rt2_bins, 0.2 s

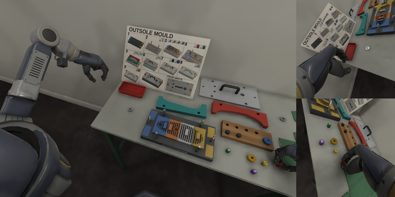R 431 -392 23, 0 0 -100, 70 71 0, 9, tips 15 33 124, 24 57 126, 6 57 125, -10 42 57, -22 41 52. L 486 401 163, 0 0 -100, -71 71 0, 24, tips 15 -27 125, 23 -66 125, 7 -66 125, -10 -40 66, -21 -39 59. Base. Camera 105 26 606, 60 22 -77, 34 -94 0

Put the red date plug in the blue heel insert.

0 128 128 129 128 128 128 255 128 128 128 128 128 128 128 128 128 128 128 128 128 128 127 128 128 128 128 128 128 192 128 128 128 128 128 128 128 128 128 128 128 128 128 128 128 128 128 128
